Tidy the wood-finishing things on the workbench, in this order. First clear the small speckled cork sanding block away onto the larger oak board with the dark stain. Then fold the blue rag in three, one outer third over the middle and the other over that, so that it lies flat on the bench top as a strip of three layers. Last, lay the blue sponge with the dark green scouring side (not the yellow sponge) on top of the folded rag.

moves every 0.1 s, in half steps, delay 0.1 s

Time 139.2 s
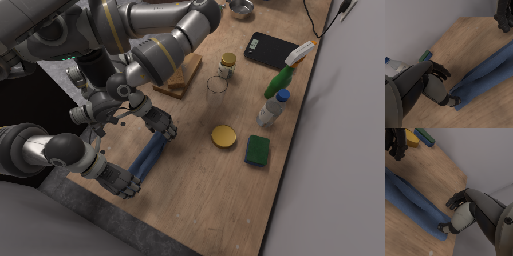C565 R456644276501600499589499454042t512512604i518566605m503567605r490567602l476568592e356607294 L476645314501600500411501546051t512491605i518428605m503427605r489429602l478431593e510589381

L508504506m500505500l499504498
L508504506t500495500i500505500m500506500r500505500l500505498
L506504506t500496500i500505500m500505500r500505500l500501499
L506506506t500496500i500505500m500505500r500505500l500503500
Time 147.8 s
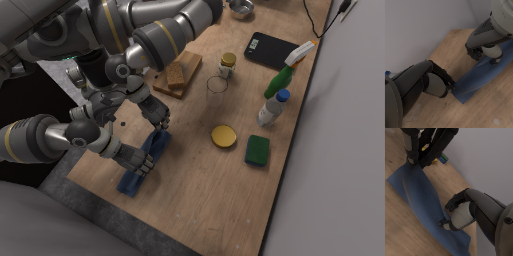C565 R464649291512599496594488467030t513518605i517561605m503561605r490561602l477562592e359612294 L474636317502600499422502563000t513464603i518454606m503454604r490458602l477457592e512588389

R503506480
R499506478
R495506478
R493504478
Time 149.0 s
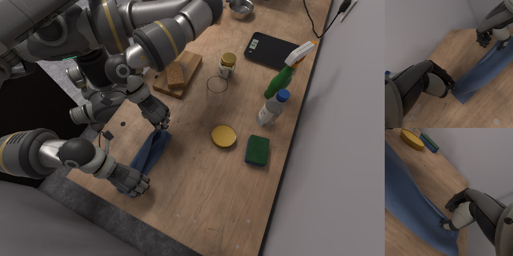C565 R461651277511599495591488460030t513518605i517561605m503561605r490561602l477562592e357614293 L474636317502600499422502563000t513464603i518454606m503454604r490458602l477457592e512588389

R496500494
R498500498
hold
hold
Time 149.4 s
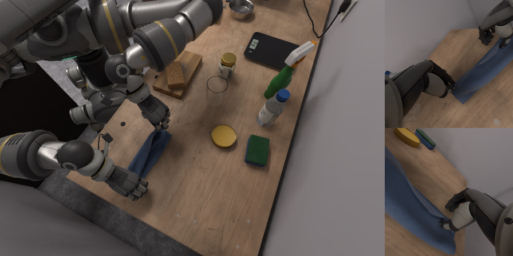C565 R461651275511599494590488458030t513518605i517561605m503561605r490561602l477562592e356614293 L474636317502600499422502563000t513464603i518454606m503454604r490458602l477457592e512588389

hold
Rt500502499r500498500l500498500
R498500502t500507499i500498500m500498500r500494500l500495500
R496500502t500502500i500499500r500498500l500499500
R496500500t500503500i500496500m500495500r500497500l500497500
R496500500t500499500i500498500m500498500r500498500l500498500
R496500502t500504499i500498500r500496500l500496500
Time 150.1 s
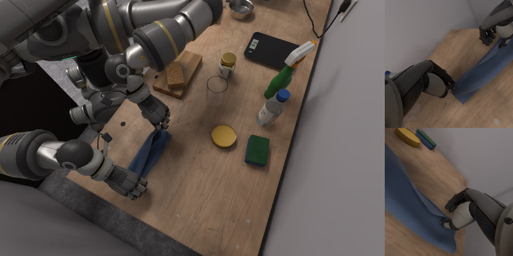C565 R460651275511599494590488458024t513522604i517559605m503558605r490557602l476560592e355614293 L474636317502600499422502563000t513464603i518454606m503454604r490458602l477457592e512588389

R496498502t499500500m500499500r500498500l501498500
Rt500503500i500496500m500495500r500497500l501496500
R498500502t500503501i500496500
R496500502i500496500m500495500r500496500l500496500
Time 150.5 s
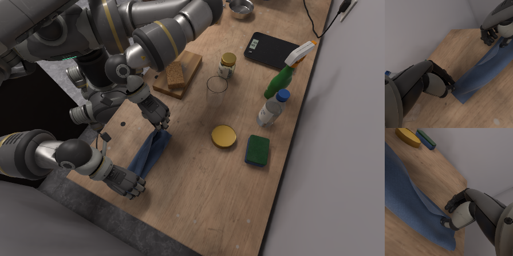C565 R459651276511599494590488458020t512524604i517556605m503556605r490554602l477556592e355614293 L474636317502600499422502563000t513464603i518454606m503454604r490458602l477457592e512588389

R496500502t500504500i500495500m500496500
R496500502i500499500m500499500r500496500l500497500
Rt500507498i500497499m500498499r500495500l500495500
R496500500t500503500i500498500m500497500r500497500l500497500
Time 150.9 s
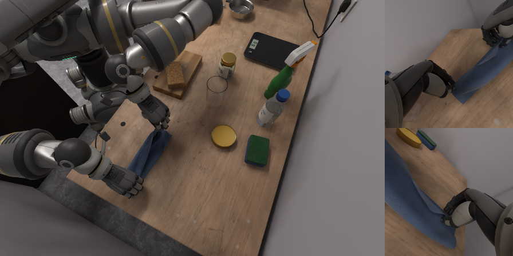C565 R459651276511599494590487458010t513528605i517551605m503550605r490550602l477552592e354614293 L474636317502600499422502563000t513464603i518454606m503454604r490458602l477457592e512588389

R496500500t500503500i500496500m500495500r500495500l500495500
R496500502t500502501r500494500l500494500
Rt500504500i500496500m500495500
Rt500504500i500496500m500495500r500494499l500494500
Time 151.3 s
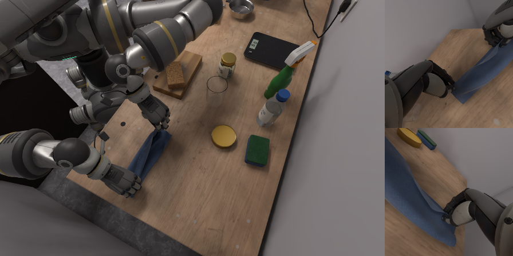C565 R458651276511599494590488458002t513532604i517548605m503546605r490544603l477546592e353614293 L474636317502600499422502563000t513464603i518454606m503454604r490458602l477457592e512588389

Rt500505500i500496500m500495500
Rt500505500i500495500m500494500
Rt500507499i500494499
Ri500493498
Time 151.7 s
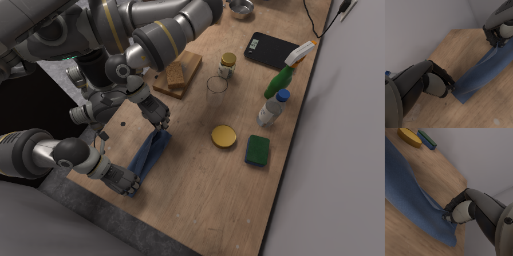C565 R458651277511599494590488458000t513534606i518545606m503542606r490538602l476540592e353614293 L474636317502600499422502563000t513464603i518454606m503454604r490458602l477457592e512588389

Ri500496499m500496498
Rt500513496i499494498m501495497
R500498500t501515495i499492497
R500490498t501516495m501494497
R498482498
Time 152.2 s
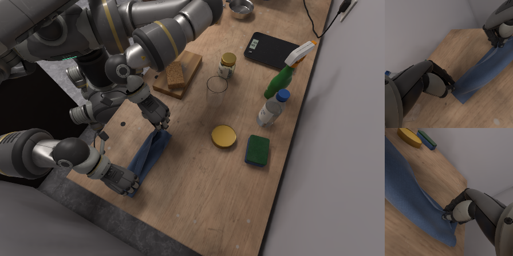C565 R458651276511599495590488458000t513534606i518544606m504541607r490538602l476540592e353614293 L474636317502600499422502563000t513464603i518454606m503454604r490458602l477457592e512588389

R494476500 L498500500
R490472502i499491497 L496500500500498500500
R486468504502500502500t501516495 L494500502500494500500
R480470507502502506500 L492502506500492500500
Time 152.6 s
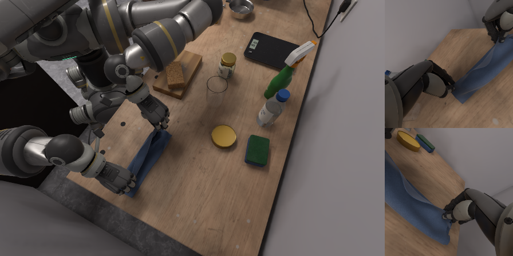C565 R456645277511599495590488458000t513535606i519544606m503542607r490538602l476540592e352611293 L474636317502600499421502562000t513464603i518454606m503454604r490458602l477457592e511588388

R474472509504502508500i498491496 L488502506500490500500
R470478513504502510500i498490496 L482504509500488498500
R466486513 L472504513500486498500e491496472
R467494517502502502500 L467506517500488500500e489492472
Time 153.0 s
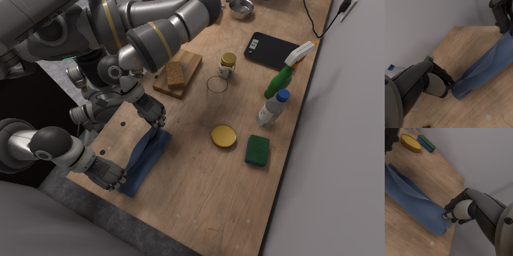C565 R450640279505600497590494456000t513536606i519544606m503542607r490538602l476540592e349607293 L470637319503600499417503555000t513464603i518454606m503454604r490458602l477457592e510586385

R465504517 L465508517500492500500e487488474
R467508517 L467510517500494500500e487488476
R469514515 L469516517e489496476
R473518515 L472518513
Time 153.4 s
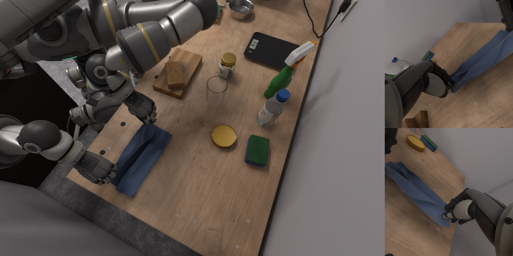C565 R443641283505600498589494456000t513536606i519544606m503542607r490538602l476540592e342607293 L463639322503600499413503550000t513464603i518454606m503454604r490458602l477457592e507584379

R478516513 L476516511
R484512509 L482512509
R490506504 L490508506
R494504502 L496504502
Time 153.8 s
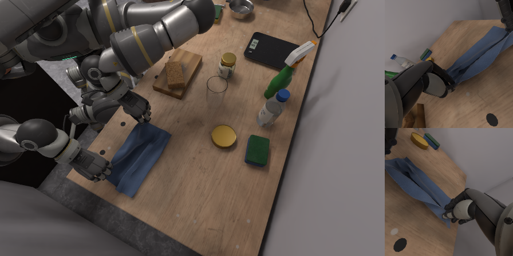C565 R438644285505600498589495456000t513536606i519544606m503542607r490538602l476540592e337608293 L458642325502600499413503550000t513464603i518454606m503454604r490458602l477457592e505584375

hold
hold
R512492494502500504500 L512494494500500502500
R522484487502500508500 L526488489502500504500
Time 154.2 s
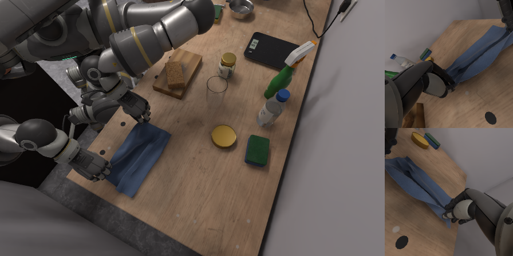C565 R438644285505600498589495456000t513536606i519544606m503542607r490538602l476540592e336608293 L458642325502600499414502550000t513464603i518454606m503454604r490458602l477457592e505584375

R533482483502500506500 L537486485502500504500
R539486479502500504500 L543488480
R543494474 L545496476
R545502476e546494502 L547504476
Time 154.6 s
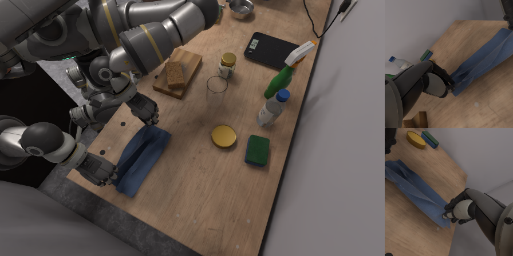C565 R445641281500600500590500455000t513536606i519544606m503542607r490538602l476540592e344606293 L467640321500600500413500550000t513464603i518454606m503454604r490458602l477457592e508585381

R541514479 L543514478
R539522481 L539524479
R533532483 L535532481
R527536485 L529538485
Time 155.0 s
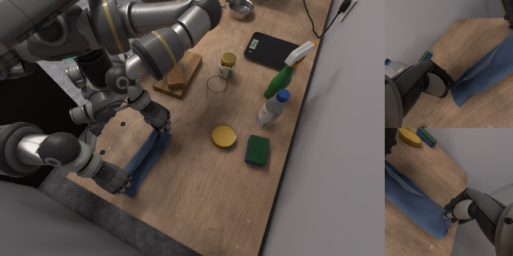C565 R454644276500600500590500455000t513536606i519544606m503542607r490538602l476540592e354606293 L476644316500600500413500550000t513464603i518454606m503454604r490458602l477457592e511589384

R520532489 L522532489e508524502
R512524494 L514524494
R506516496 L506514498
L502506500
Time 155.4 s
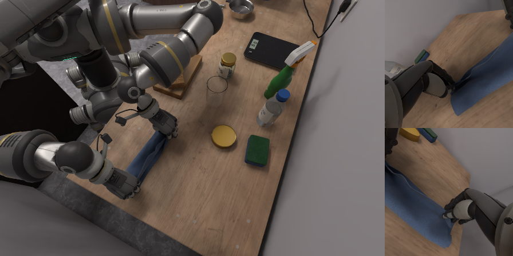C565 R458651274500600500590500455000t513536606i519544606m503542607r490538602l476540592e359610294 L480650314500600500413500550000t513464603i518454606m503454604r490458602l477457592e512593385

L500502500
hold
R500502500
hold
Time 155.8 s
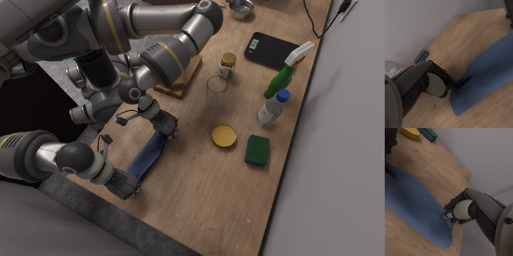C565 R458651274500600500590500455000t513536606i519544606m503542607r490538602l476540592e359611294 L480650314500600500413500550000t513464603i518454606m503454604r490458602l477457592e512594385

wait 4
Rt500514496i498491497m500494497r500501501l500501500 Lt501495498i499505498l500499500
Rt500505498i498498499m500501498r499506501l499506500 Lt500501500i500501499m500498500r500496500l499495500
Rt499492500i499507500m500507498r499514502l500511500 Lt500506501i500496500m500496501r500494500l500491500
Rt500491499i499507500m501511500r500510500l500512500 Lt500509502i500495500m500495501r500494500l500493500
